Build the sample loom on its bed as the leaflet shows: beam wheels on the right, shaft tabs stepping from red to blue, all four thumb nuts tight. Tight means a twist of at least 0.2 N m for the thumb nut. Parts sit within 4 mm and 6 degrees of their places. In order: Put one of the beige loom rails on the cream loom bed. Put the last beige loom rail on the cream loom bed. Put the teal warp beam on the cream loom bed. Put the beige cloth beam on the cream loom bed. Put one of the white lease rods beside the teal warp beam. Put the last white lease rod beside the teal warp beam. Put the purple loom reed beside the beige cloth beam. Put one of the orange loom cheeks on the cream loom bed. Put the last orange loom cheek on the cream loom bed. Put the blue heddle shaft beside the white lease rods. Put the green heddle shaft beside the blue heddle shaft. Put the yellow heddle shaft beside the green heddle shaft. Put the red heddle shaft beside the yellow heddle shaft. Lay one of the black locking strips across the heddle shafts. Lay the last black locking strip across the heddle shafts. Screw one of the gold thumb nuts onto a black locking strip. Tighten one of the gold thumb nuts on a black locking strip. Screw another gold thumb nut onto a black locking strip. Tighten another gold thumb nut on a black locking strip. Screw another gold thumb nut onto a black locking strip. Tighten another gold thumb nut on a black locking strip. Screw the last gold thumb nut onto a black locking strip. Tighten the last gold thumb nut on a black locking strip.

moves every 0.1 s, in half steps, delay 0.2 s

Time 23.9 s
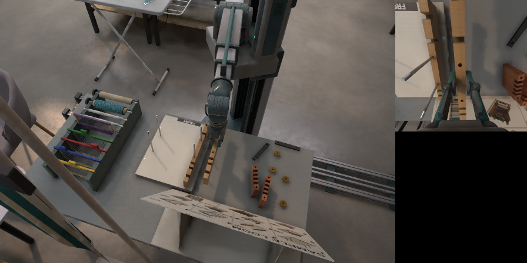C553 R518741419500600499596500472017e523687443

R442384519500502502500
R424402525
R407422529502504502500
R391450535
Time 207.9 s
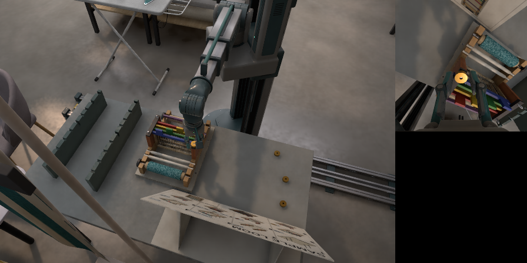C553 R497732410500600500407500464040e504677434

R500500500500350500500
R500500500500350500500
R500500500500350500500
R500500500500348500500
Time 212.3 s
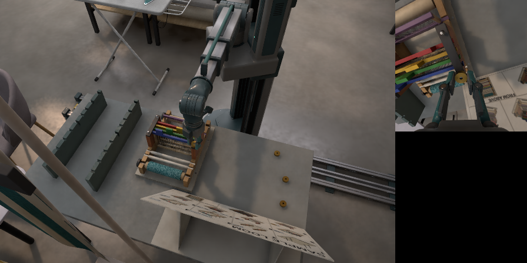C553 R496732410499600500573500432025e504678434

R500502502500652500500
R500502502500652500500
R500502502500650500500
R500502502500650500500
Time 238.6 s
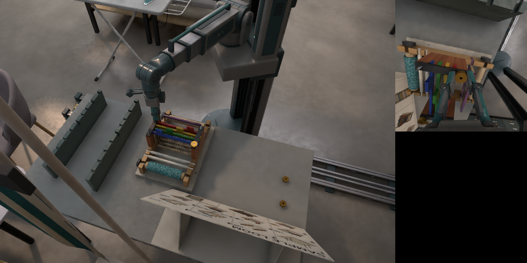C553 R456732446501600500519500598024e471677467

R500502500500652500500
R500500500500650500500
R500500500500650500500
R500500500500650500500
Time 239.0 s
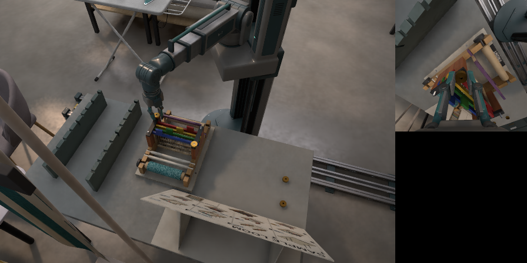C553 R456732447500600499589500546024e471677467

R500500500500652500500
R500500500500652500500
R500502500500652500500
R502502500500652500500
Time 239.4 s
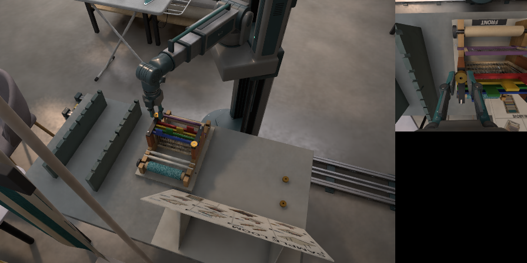C553 R456732447500600499592500460024e471677467

R502502500500650500500
R502502500500650500500
R502502500500650500500
R502502500500652498500
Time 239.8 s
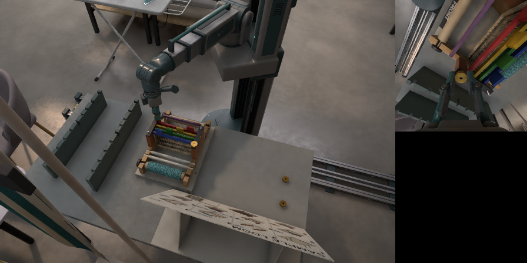C553 R456732448499600500525500403024e471677467

R502500500500652498500
R502500500500652500500
R502500500500652500500
R502502500500650500500
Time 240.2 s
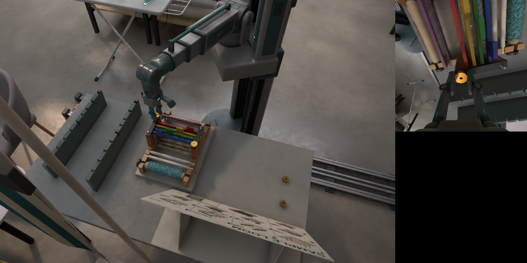C553 R457732448500600500440500420024e471677467

R502502500500650500500
R502500500500642500500
R502500500500602500500
R502500500500554500500
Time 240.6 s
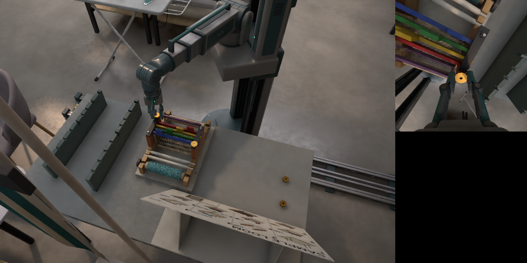C553 R457732447500600501400500497024e471678467

hold
hold
hold
hold
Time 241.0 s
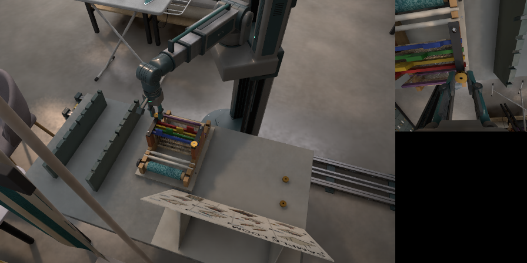C553 R457732447500600500409500541024e471678467

R502500500500450500515
R502500500500400500507
R500500500500362500500
R498500500500352500500
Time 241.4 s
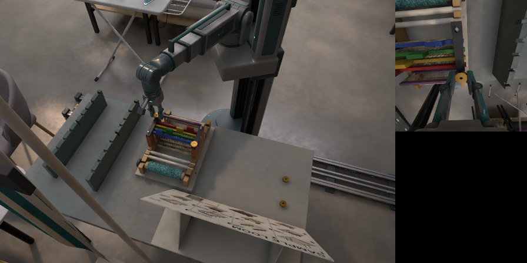C553 R457732447500600501404500528027e471678467

R498500500500350500500
R498500500500348500500
R500500500500348500500
R500500500500348500500
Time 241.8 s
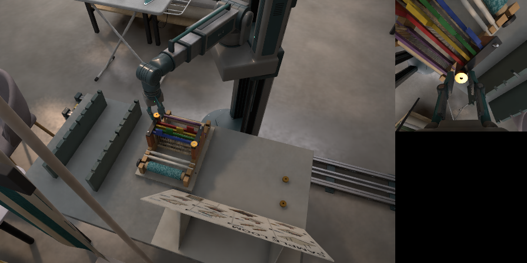C553 R457732448500600501417500444031e471678467

R500500500500350500500
R500500500500350500500
R500500500500350500500
R500500500500348500500
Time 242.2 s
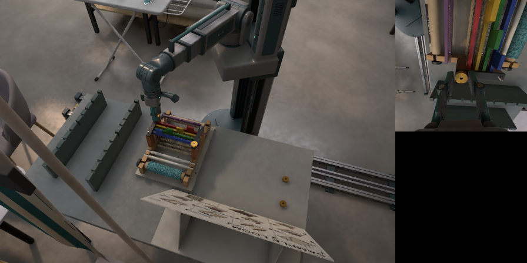C553 R457732448499600500492500400031e471678467

R500500500500348500500
R500500500500348500500
R500500500500350500500
R500500498500350500500
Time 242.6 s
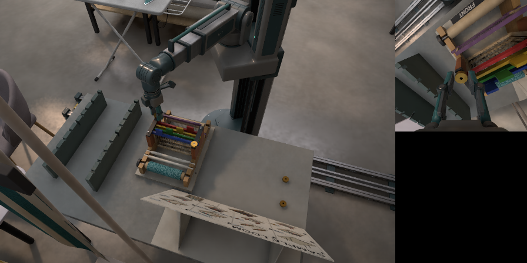C553 R456732448500600499573500432031e471678468

R500500498500350500500
R500500500500348502500
R500500500500348502500
R500500502500348500500
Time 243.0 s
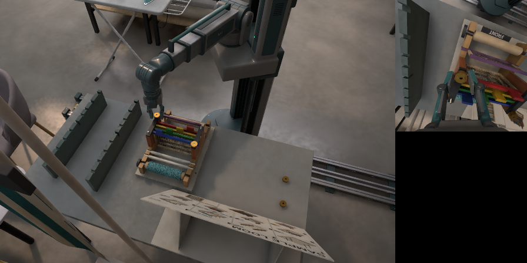C553 R456732447500600499599500514031e471678467

R498500500500350500500
R498500500500350500500
R500500500500350500500
R500500500500348500500
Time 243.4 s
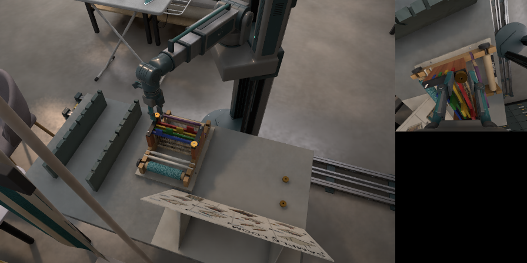C553 R456732446500600499550500586031e471678467

R502502500500348500500
R500502500500356500500
R500500500500400500500
R500500500500448500500
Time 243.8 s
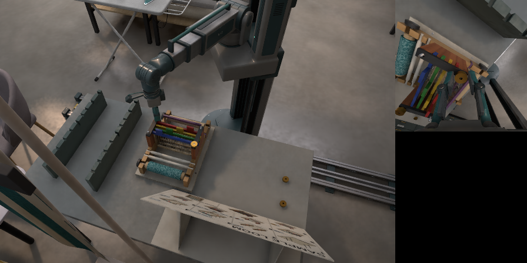C553 R457732446501600500464500593031e471678467

R500500500500482500500
hold
hold
hold
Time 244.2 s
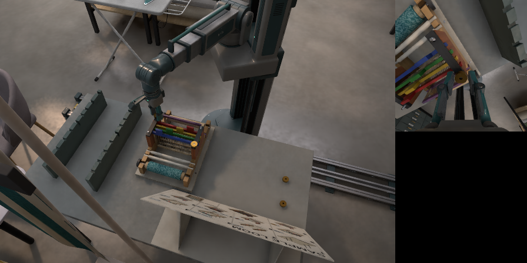C553 R457732446501600500435500576031e471678467

R500500500500550500469
R500498500500600500500
R500498500500638500500
R500500500500648500500
R500500500500650500500
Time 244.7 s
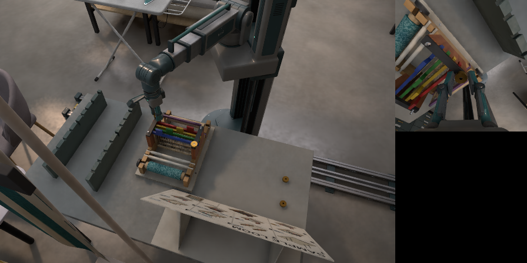C553 R457732446501600500455500589030e471678467

R500500500500650500500
R500500500500652500500
R500500500500652500500
R500502500500652500500
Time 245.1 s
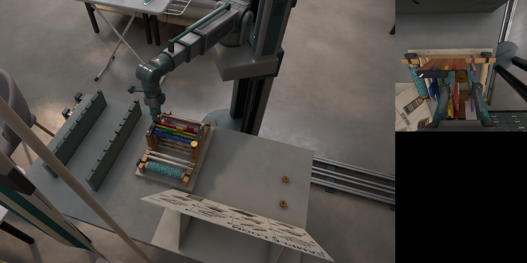C553 R456732446501600499540500592025e471678467

R500502500500650500500
R500500500500650500500
R500500500500650500500
R500500500500652500500
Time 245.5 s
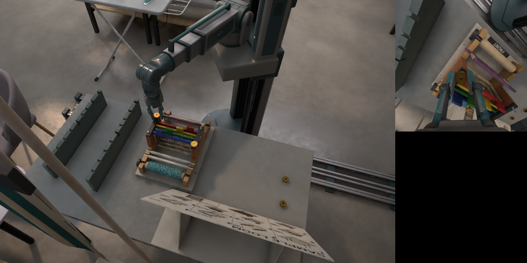C553 R456732447500600499597500525025e471678467

R500500498500652500500
R500500498500652500500
R500500498500652500500
R500500500500650500500
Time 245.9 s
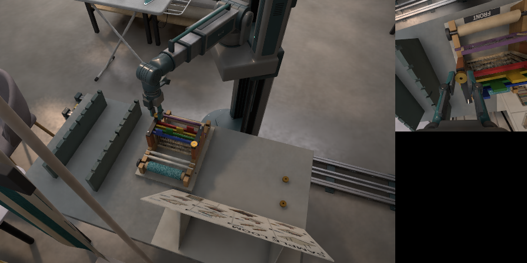C553 R456732448499600500580500440025e471678467

R500500500500650500500
R500500500500650500500
R500500500500652500500
R500500500500652500500
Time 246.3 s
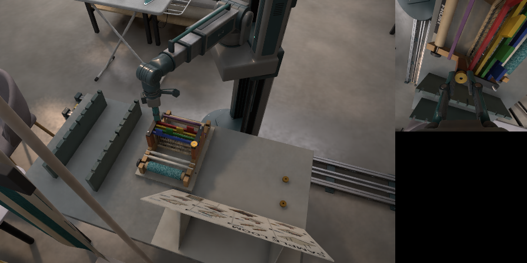C553 R456732448499600500503501400024e471678467

R500500500498652500500
R500500500498652500500
R500500500500652500500
R500500500500650500500
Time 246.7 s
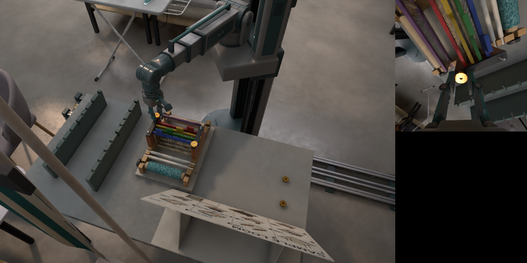C553 R457732448500600501424500435024e471678467

R500500500500642500500
R500500500500602500500
hold
hold
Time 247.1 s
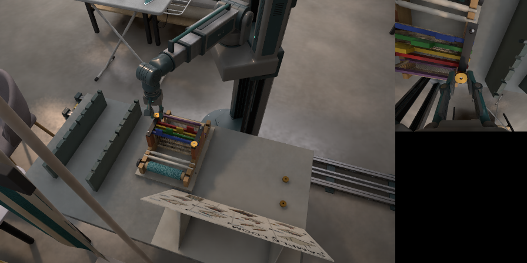C553 R457732447500600500402500518024e471678467

R500500500500504500500
hold
hold
R500500500500450500515
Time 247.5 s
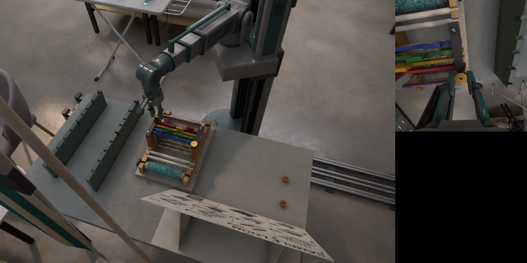C553 R457732447500600500409500541024e471678467

R500500500500400500507
R500500500500364500500
R500500502500352500500
R500500500500350500500
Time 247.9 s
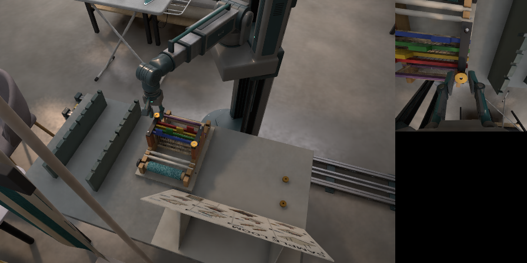C553 R457732447500600500400500507031e471678467

R500500500500348500500
R500500500500350500500
R500500500500350500500
R500500500500350500500
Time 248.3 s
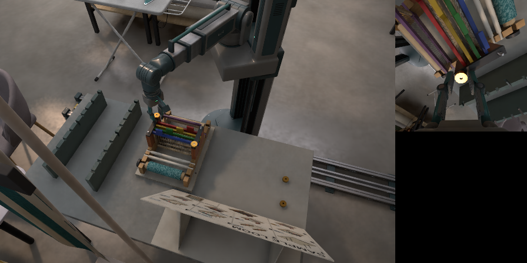C553 R457732448500600500432500427031e471678467

R500500500500348500500
R500500500500348500500
R500500500500348500500
R500500500500350500500
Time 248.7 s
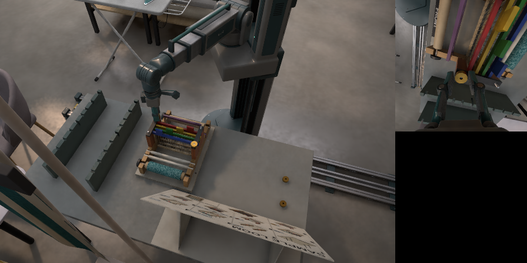C553 R456732448499600500514500401031e471678467

R500500500500350500500
R500500500500350500500
R502500500500348500500
R502500500500348500500
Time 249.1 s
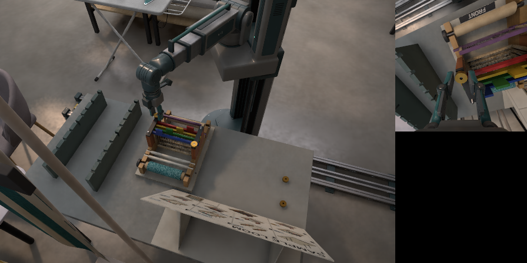C553 R456732448500600499586500449031e471678468

R500500500500348500500
R500500500500350502500
R500500500500350502500
R500500500500350500500
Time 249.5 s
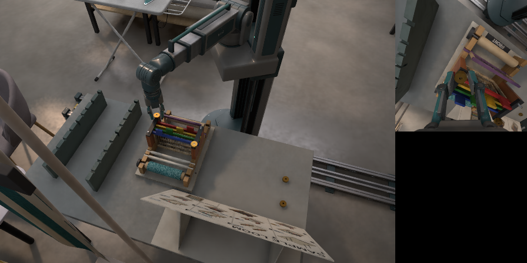C553 R456732447500600499593500536031e471678467

R500500500500348500500
R498500500500348500500
R498500500500348500500
R498500500500350500500
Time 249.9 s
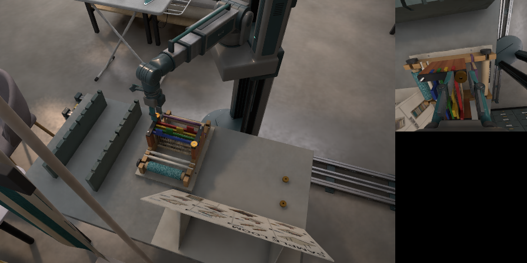C553 R456732446500600500530500595031e471678467

R500500500500358500500
R500500500500398500500
hold
hold
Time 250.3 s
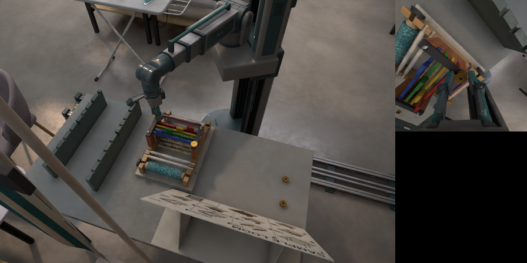C553 R457732446501600500447500585031e471678467

R500500500500496500500
hold
hold
R500500500500550500469
R502500500500600500500
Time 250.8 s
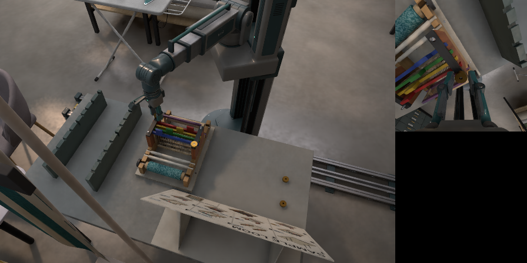C553 R457732447500600500435500576031e471678467

R502500500500638500500
R500500500500648500500
R500500500500650500500
R500500500500650500500
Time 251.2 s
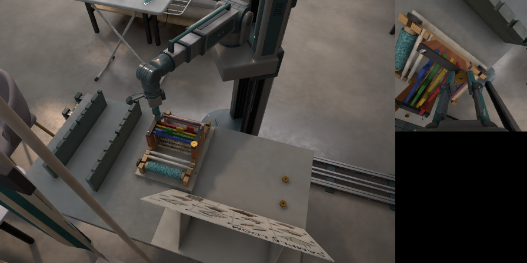C553 R457732446500600500475500597024e471678467

R500500500500652500500
R500500500500652500500
R500500500500652500500
R500500500500650500500
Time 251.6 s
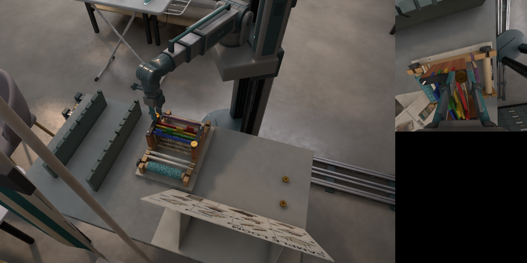C553 R456732446500600499560500580024e471678467

R500500500500650500500
R500500500500650500500
R500500500500652500500
R500500500500652500500
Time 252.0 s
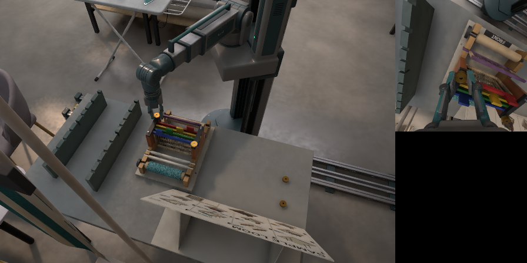C553 R456732447500600500600500504024e471678467

R500500500500652500500
R500500500500652500500
R500500500500652500500
R500500500500650500500
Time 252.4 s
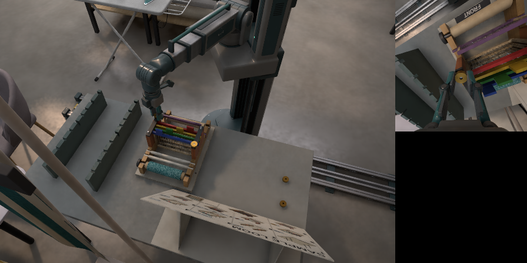C553 R456732448499600500565500424024e471678467

R500500502500650500500
R500500502500650500500
R500500502500652500500
R500500500500652500500
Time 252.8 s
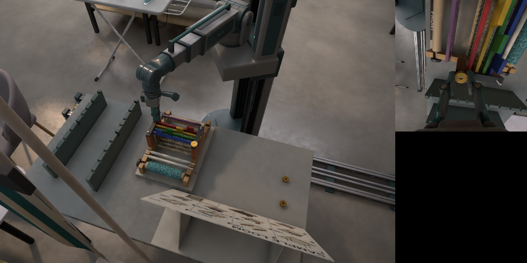C553 R456732448500600500481500402024e471678467

R500500500500652500500
R500500500500652500500
R500500500500650500500
R500500500500642500500
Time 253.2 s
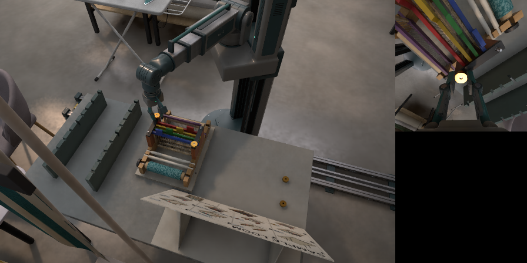C553 R457732448500600501411500454024e471678467

R500500500500602500500
hold
hold
R500500500500504500500
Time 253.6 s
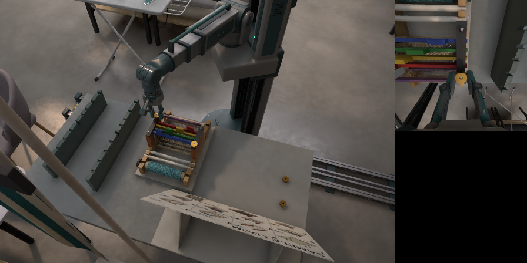C553 R457733447500600500406500533024e471678467

hold
hold
R500500500500450500514
R500500500500400500507
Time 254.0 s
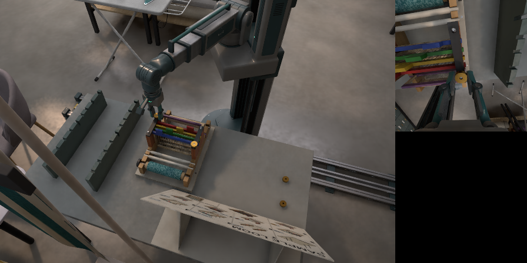C553 R457733447500600500409500541024e471678467

R500500500500364500500
R500500500500352500500
R500500500500350500500
R500500500500350500500
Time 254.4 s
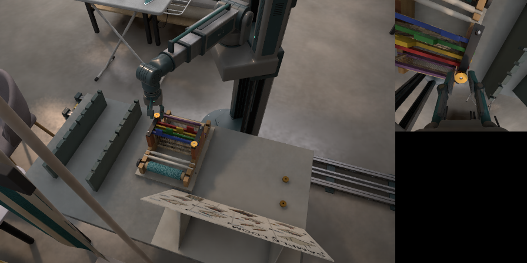C553 R457733447500600501401500486031e471678467

R500500500500350500500
R500500500500348500500
R500500500500348500500
R500500500500348500500
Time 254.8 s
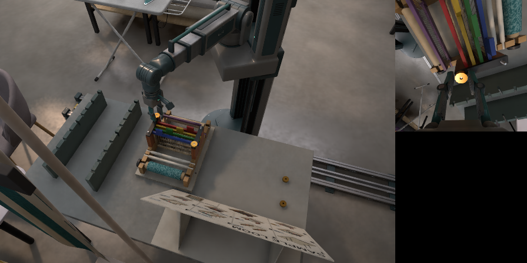C553 R457733448500600500449500414031e471678467

R500500500500350500500
R500500500500350500500
R500500500500350500500
R500500500500348500500
